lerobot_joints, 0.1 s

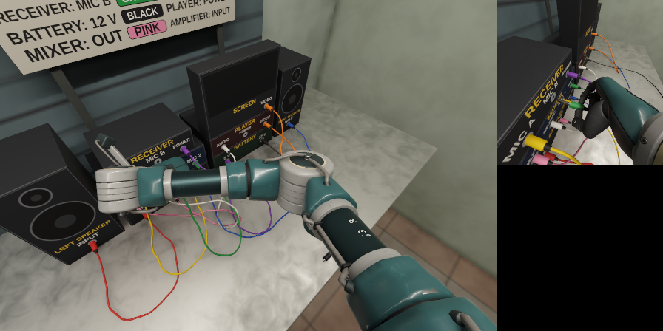R joints 71 -5 -88 92 -154 110 -32, 524 189 180, 41 32 -86, 61 -79 0, 2, tips 18 33 106, 19 56 108, 7 45 63, -10 43 56, -22 42 51. Torso joints 711. Base. Camera 133 -5 651, 67 -3 -74, -5 -100 0
{"j1.pos": 71.3, "j2.pos": -4.6, "j3.pos": -87.8, "j4.pos": 91.9, "j5.pos": -154.1, "j6.pos": 109.8, "j7.pos": -31.7, "grip.pos": 2, "thumb_x.pos": 18.4, "thumb_y.pos": 33.4, "thumb_z.pos": 106.4, "index_x.pos": 19.2, "index_y.pos": 56.2, "index_z.pos": 108.2, "middle_x.pos": 6.7, "middle_y.pos": 44.7, "middle_z.pos": 62.8, "ring_x.pos": -10.5, "ring_y.pos": 42.6, "ring_z.pos": 55.7, "little_x.pos": -21.9, "little_y.pos": 41.7, "little_z.pos": 50.9, "t1.pos": 710.9, "forward.pos": 0.0, "left.pos": 0.0, "turn_left.pos": 0.0}

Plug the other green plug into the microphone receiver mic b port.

{"j1.pos": 72.5, "j2.pos": -5.6, "j3.pos": -88.9, "j4.pos": 89.7, "j5.pos": -152.3, "j6.pos": 109.2, "j7.pos": -29.3, "grip.pos": 0, "thumb_x.pos": 18.3, "thumb_y.pos": 37.5, "thumb_z.pos": 103.4, "index_x.pos": 20.4, "index_y.pos": 48.1, "index_z.pos": 103.3, "middle_x.pos": 6.7, "middle_y.pos": 44.5, "middle_z.pos": 62.9, "ring_x.pos": -10.7, "ring_y.pos": 42.9, "ring_z.pos": 55.3, "little_x.pos": -21.4, "little_y.pos": 41.3, "little_z.pos": 51.4, "t1.pos": 711.3, "forward.pos": 0.0, "left.pos": 0.0, "turn_left.pos": 0.0}
